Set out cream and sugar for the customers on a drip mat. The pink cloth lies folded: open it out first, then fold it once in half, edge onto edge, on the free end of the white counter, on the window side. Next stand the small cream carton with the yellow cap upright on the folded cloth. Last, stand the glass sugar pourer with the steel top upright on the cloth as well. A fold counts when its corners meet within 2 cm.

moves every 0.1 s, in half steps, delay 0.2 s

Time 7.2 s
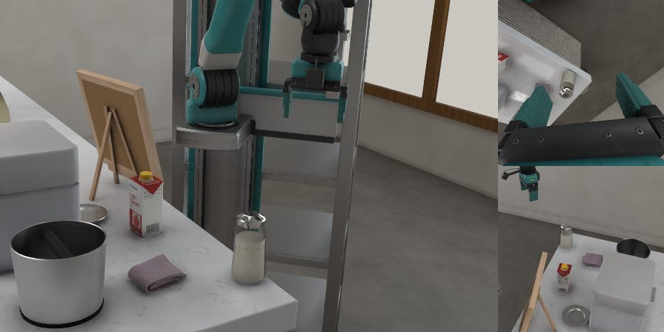C519 R541580562500600500598500479094e505507627

hold
R471510488500486500500
R428528469500464500500
R398542457500450500500
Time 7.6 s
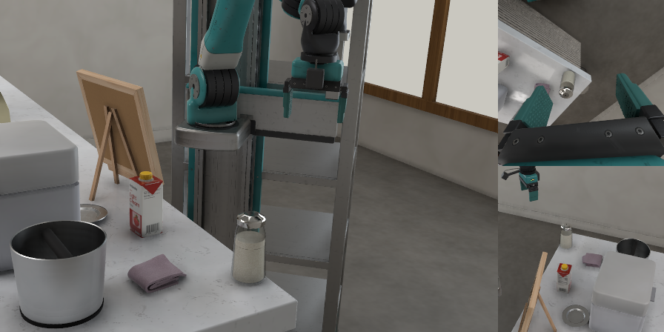C519 R541580562500600500598500480094e505507627

R393544454500446500500
R393542454500446500500
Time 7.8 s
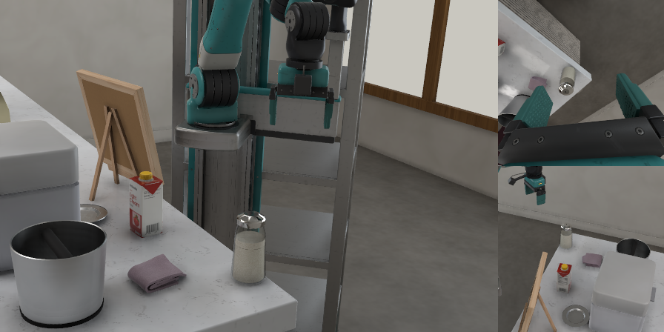C519 R531584558500600500600500497094e503507626

R391544455500446500500
R393542454498446501500
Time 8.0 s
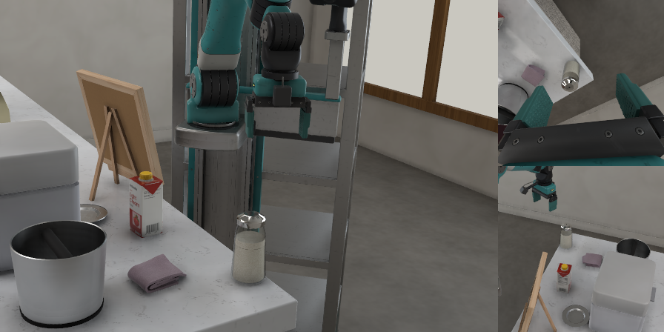C519 R520588553500600500599500516094e500508623

R392542452499446502500
R393542454499446502500
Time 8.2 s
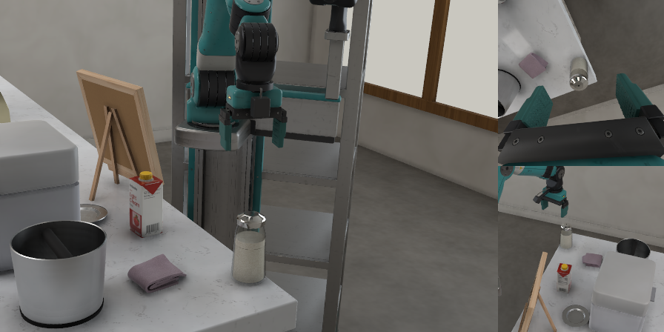C519 R508593548501600500593499536094e496509618

R391544455500446500500
R393544454500446500500
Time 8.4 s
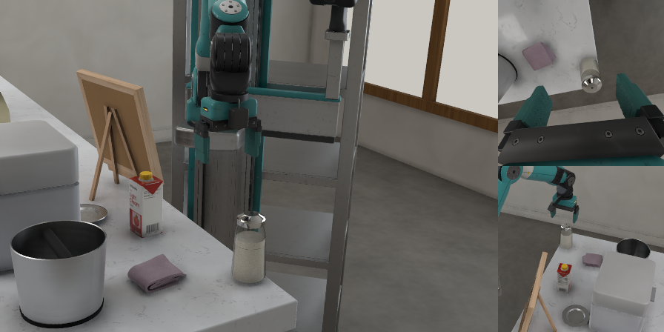C519 R497598543500600500584500554094e492512614

R395544454498446501500
R392544452498446501500
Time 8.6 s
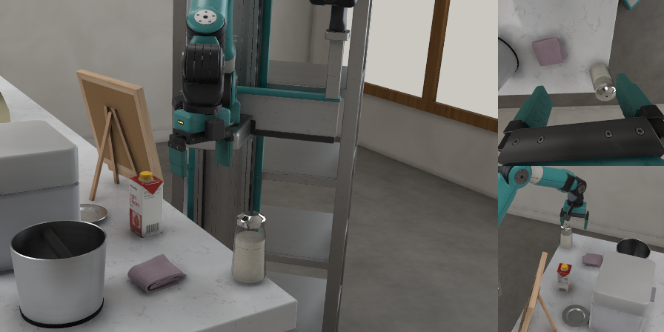C519 R485602538501600501572499570094e487515608

R393542454499448502500
R423530466499460502500
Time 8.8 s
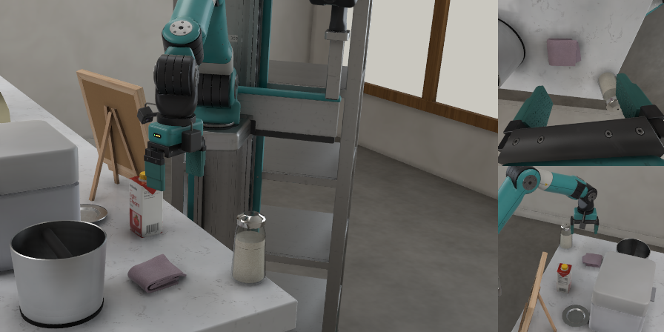C519 R473607533501600500556500583094e482520603

R462516484
hold
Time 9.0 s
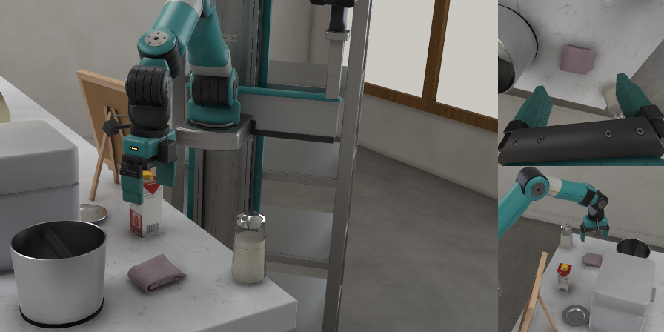C519 R462611528500600500540500592094e476525598

R500498500500500500500
R502498499
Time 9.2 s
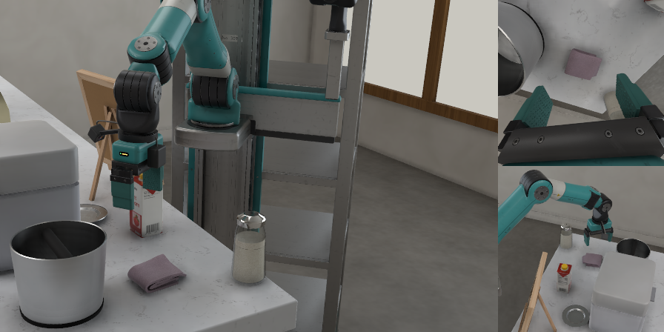C519 R460612527500600500536500593094e474528596

R502500499500500500475
R510526507498500501500
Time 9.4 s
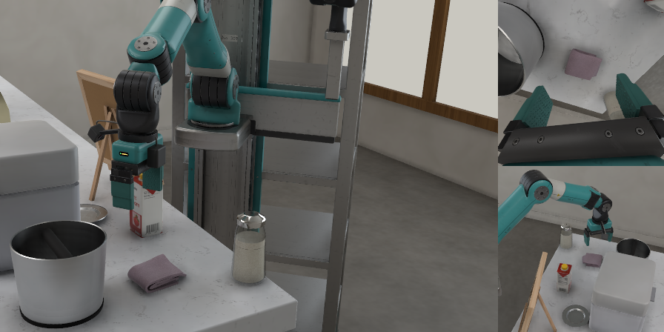C519 R460612527500600500536500593094e474528596

R523568520494500502460
R534596530493498504460
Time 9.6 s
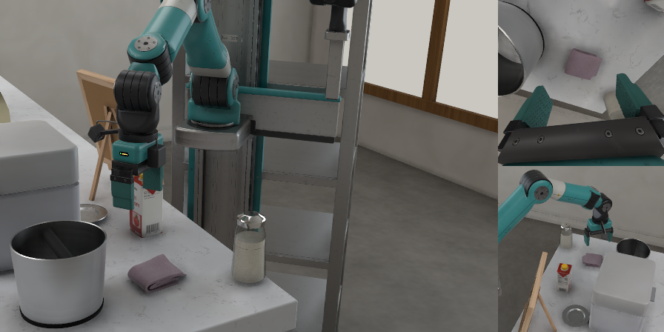C519 R460613527500600500536500593094e474528596

R537602533493498504460
R531600528494498502460
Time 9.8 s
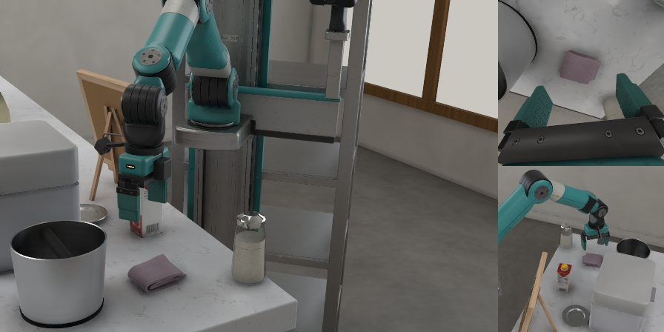C519 R463622530499600498535503593094e475528596

R520604519496498501465
R514588511
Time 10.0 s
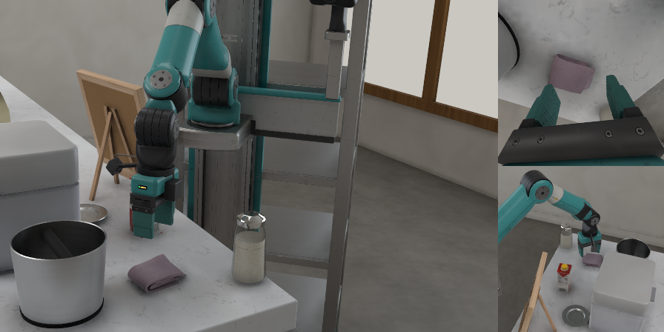C519 R467633534498600495535505594058e477530594

R506560505498500501492
R500526500
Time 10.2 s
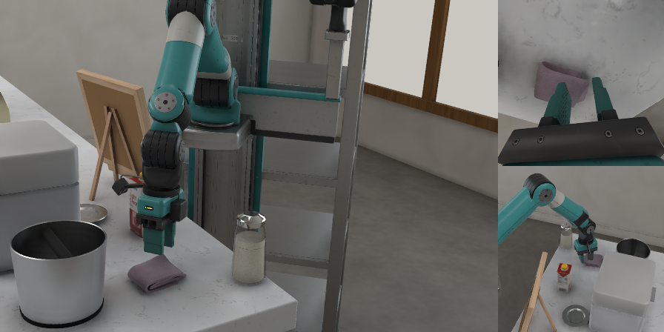C519 R469644535498600494534506594034e477534590

R496510495500500500490
R496504493
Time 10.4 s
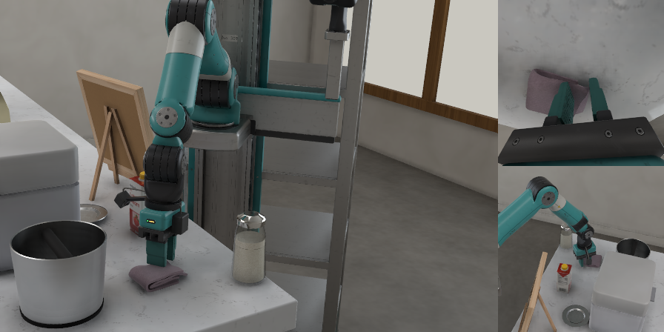C519 R469649536497600493534507594026e478538588

R496504493502500499493
R498504492
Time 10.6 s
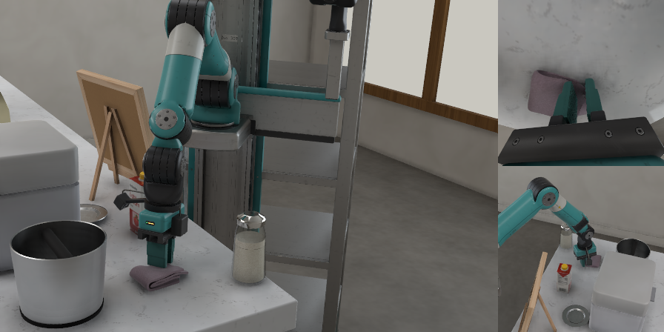C519 R469649535497600493534507594016e477539587

R498504494500500500495
R498504492
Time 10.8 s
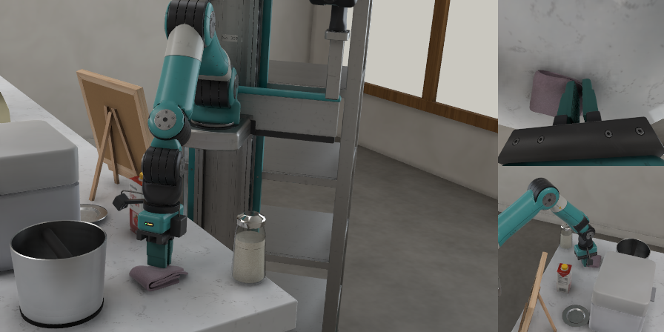C519 R469649534498600493534507594009e477539587

R496504493
R496504493
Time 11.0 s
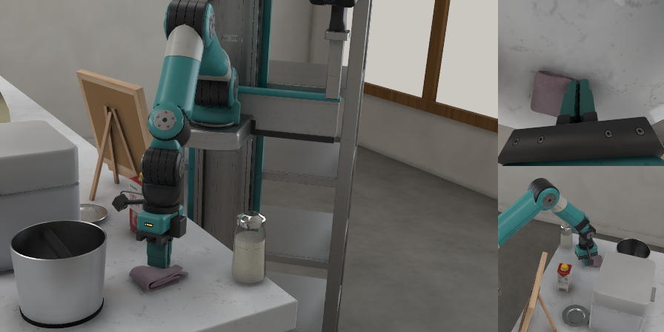C519 R469649533498600493534508594003e477540587

hold
R500504500502500499490
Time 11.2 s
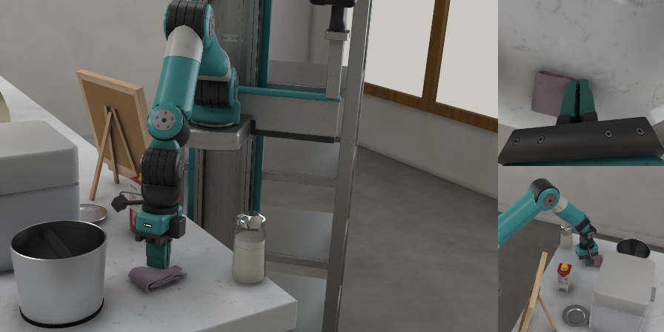C519 R468649533498600493534508594003e477540586

hold
R500504500
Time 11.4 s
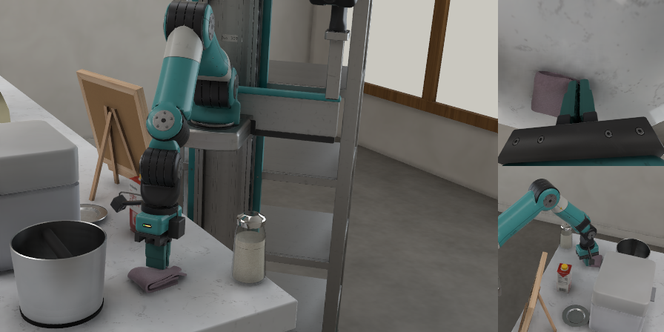C519 R468649532498600493534508594003e477540586

R498478499
R497440497
R496410495
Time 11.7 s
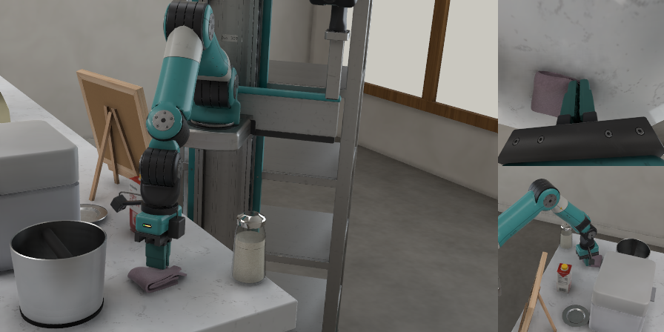C519 R468649532498600493534507594003e477540586

R496400493
R494402493
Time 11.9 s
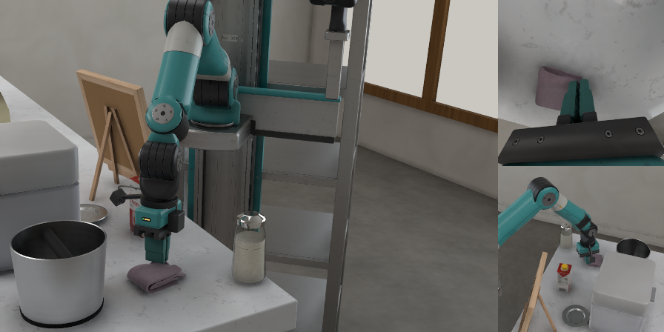C519 R468644532498600493534507594003e477537588

R496402493
R501412504
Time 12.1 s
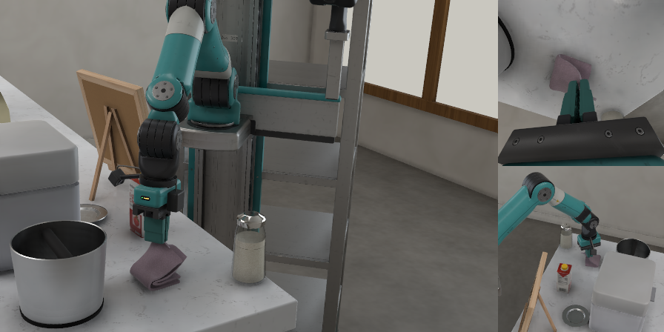C519 R467633531498600493534507594003e477531593

R506428519500498500500
R515450544502494499500
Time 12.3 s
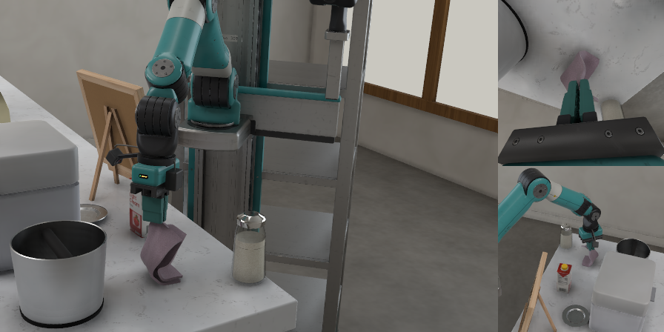C519 R467622531498600493534507594003e478527597

R526474567504490499500
R533488584504488499500
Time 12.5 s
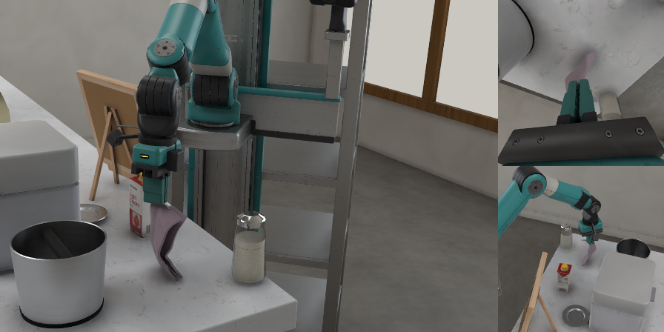C519 R467614532498600493533507594003e478522601

R535494592506488498500
R536496594506488498500
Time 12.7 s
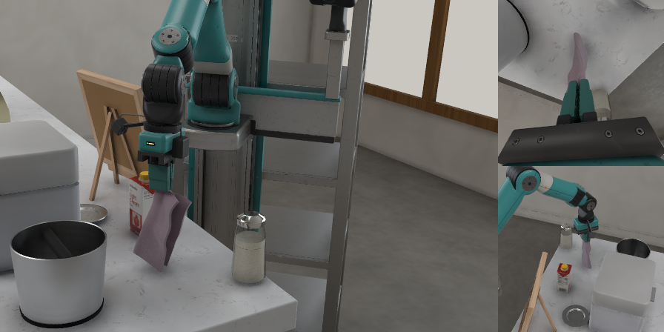C519 R470611539498600494530506595003e480517606

R535496592506488498500
R536494594506488498500
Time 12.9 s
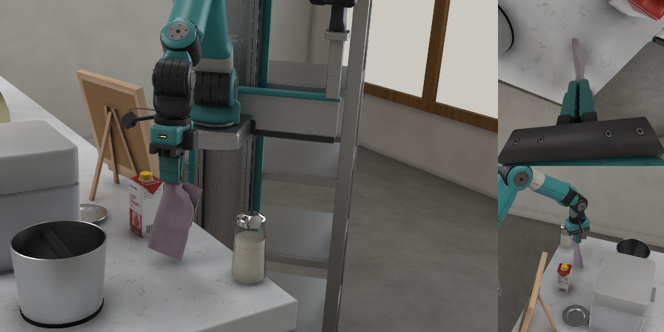C519 R474610549499600496526504596003e482513613

R535494592506488498500
R525496566504492499500
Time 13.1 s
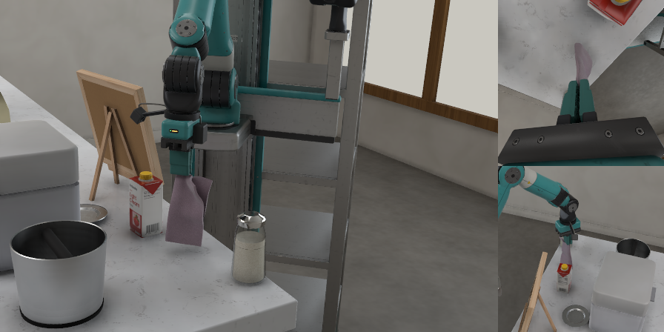C519 R477610559499600497522503598003e483509619

R511498532
hold
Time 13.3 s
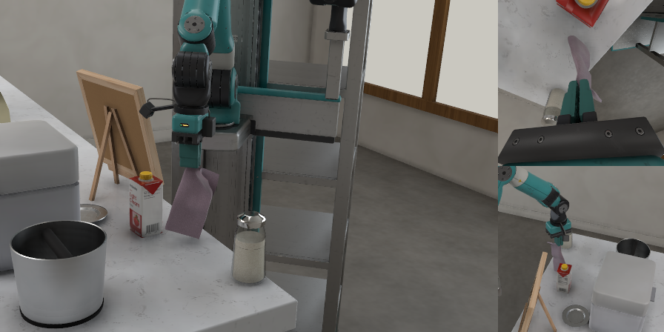C519 R481609569500600499517501598003e485505626

hold
hold
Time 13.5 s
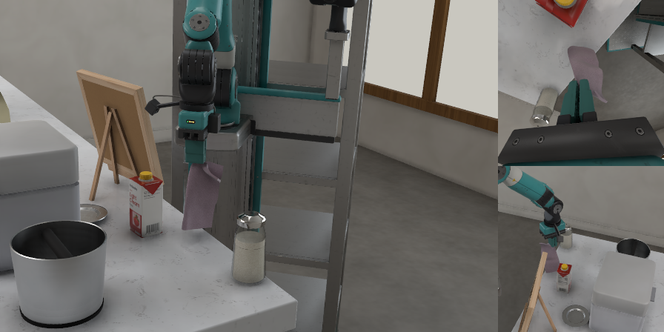C519 R483609573500600500516500599003e486504629

hold
hold
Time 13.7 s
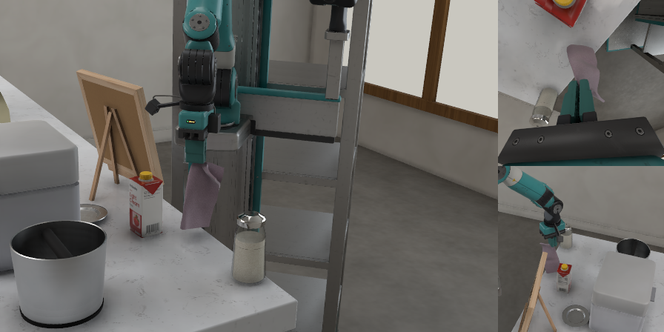C519 R483609573500600500516500599003e485504629

hold
hold
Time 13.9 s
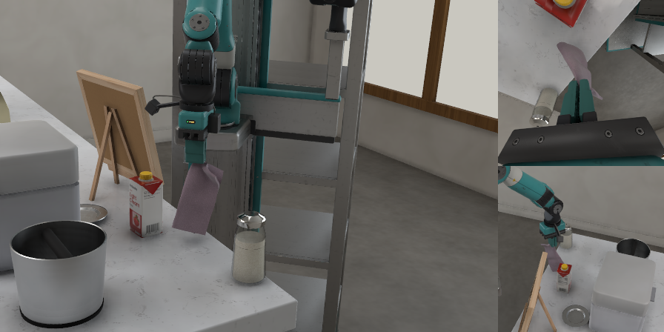C519 R483609573500600500516500599003e485504629

hold
hold
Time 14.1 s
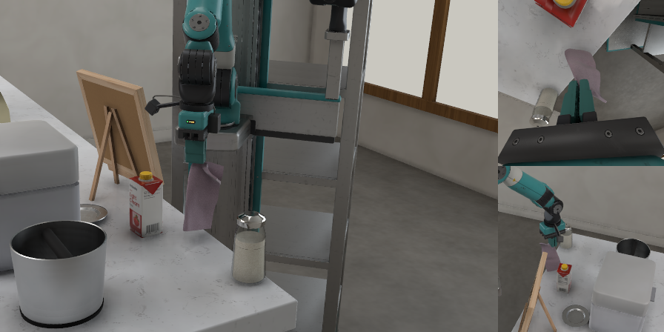C519 R483609573500600500516500599003e485504629

hold
hold
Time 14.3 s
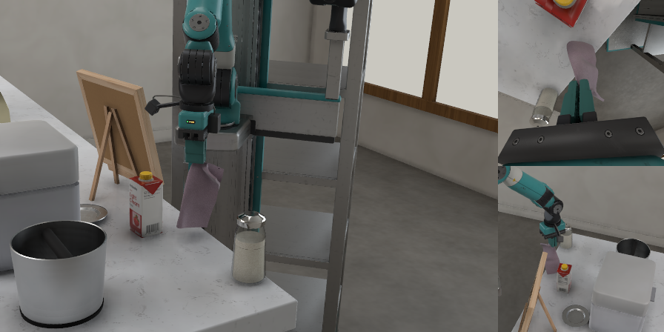C519 R483609573500600500516500599003e485504629

hold
hold
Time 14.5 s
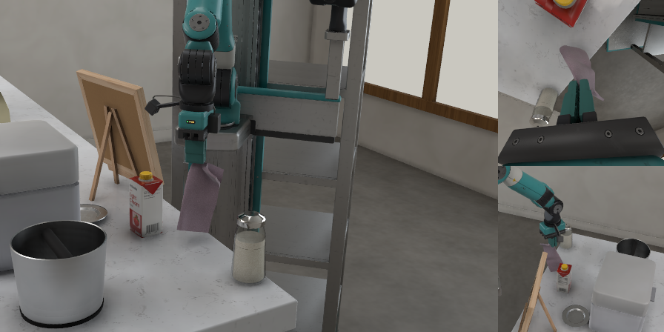C519 R483609573500600500516500599003e485504629

hold
hold
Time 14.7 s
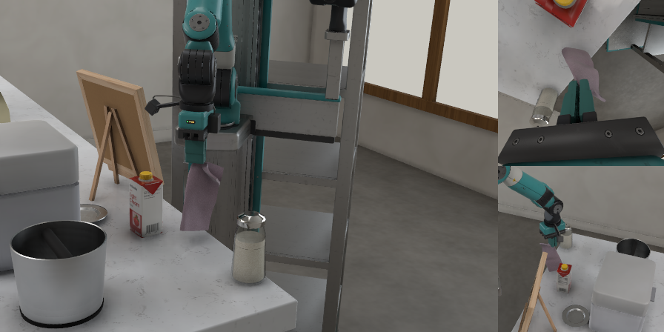C519 R483609573500600500516500599003e485504629

hold
hold
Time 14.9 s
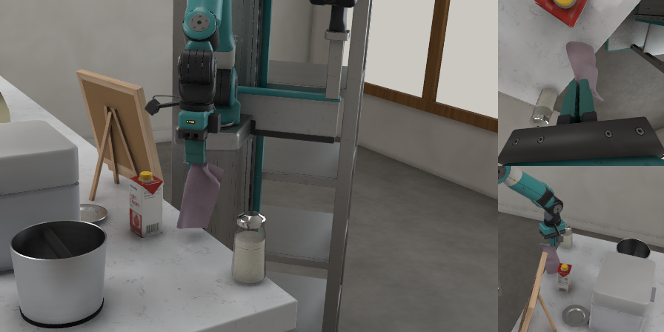C519 R483609573500600500516500599003e485504629

hold
hold
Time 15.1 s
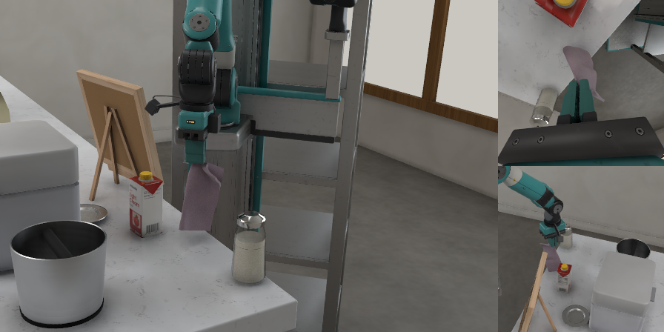C519 R483609573500600500516500599003e485504629

hold
hold
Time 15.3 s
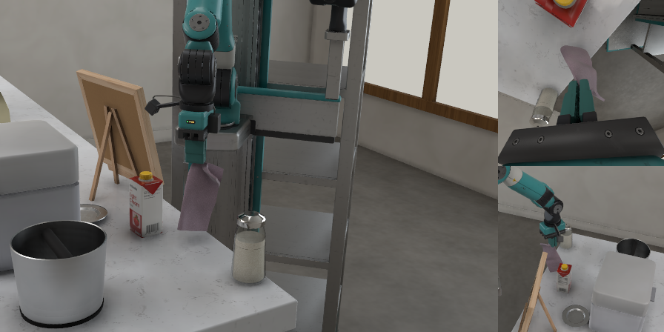C519 R483609573500600500516500599003e485504629

hold
hold
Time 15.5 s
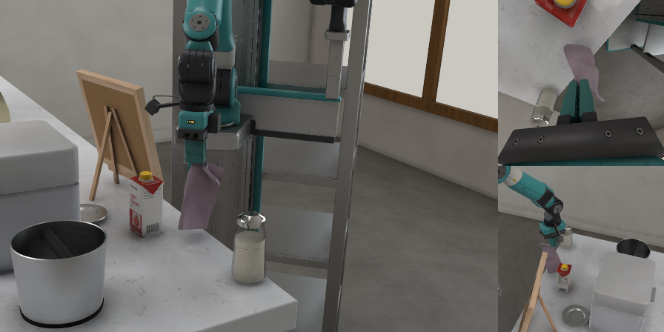C519 R483609573500600500516500599003e485504629

hold
hold
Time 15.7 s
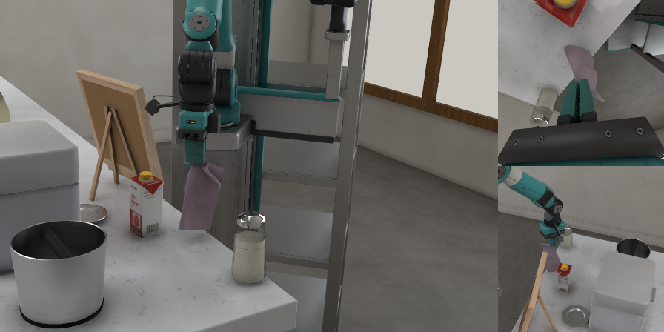C519 R483609573500600500516500599003e485504629

hold
hold
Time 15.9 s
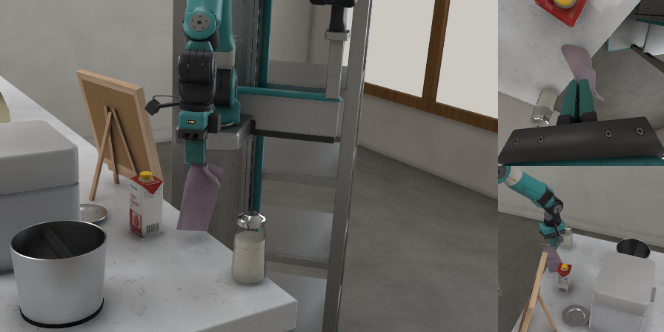C519 R483609573500600500516500599003e485504629

hold
hold
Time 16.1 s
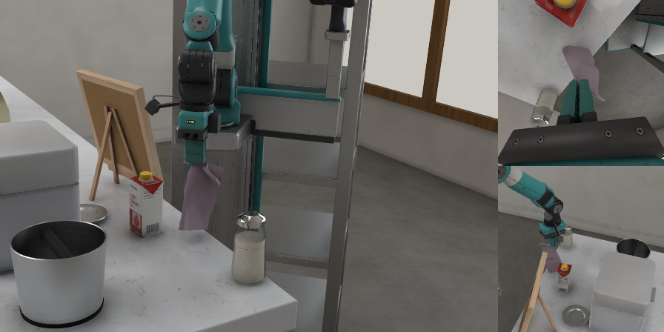C519 R483609573500600500516500599003e485504629

hold
hold
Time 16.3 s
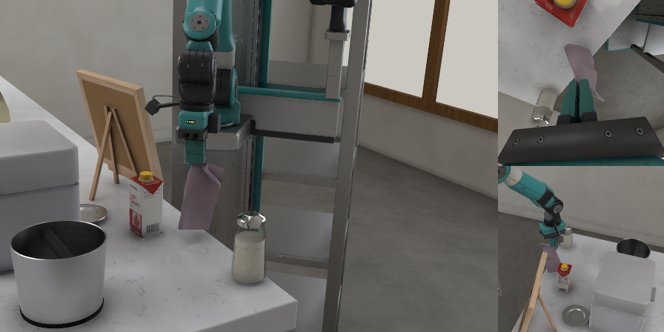C519 R483609573500600500516500599003e485504629

hold
hold
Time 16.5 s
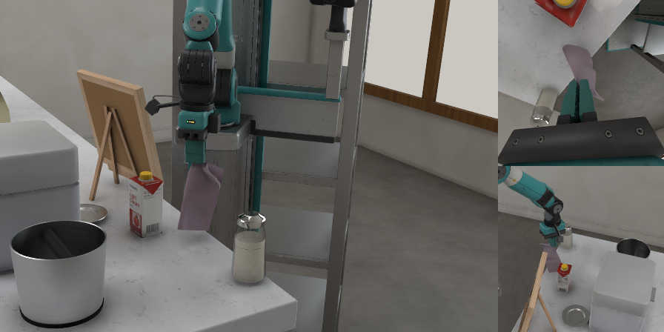C519 R483609573500600500516500599003e485504629

hold
hold
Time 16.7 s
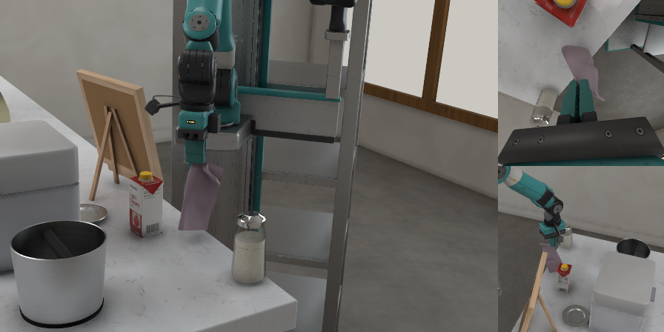C519 R483609573500600500516500599003e485504629

hold
hold
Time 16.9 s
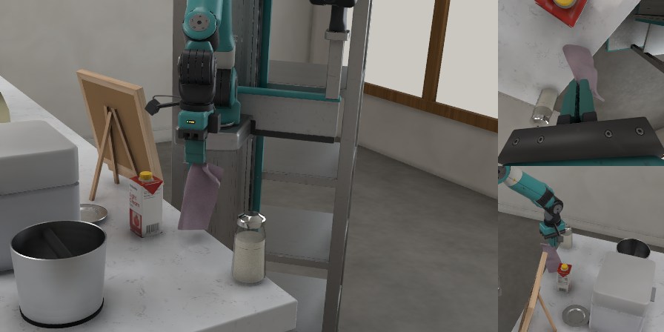C519 R483609573500600500516500599003e485504629

hold
hold
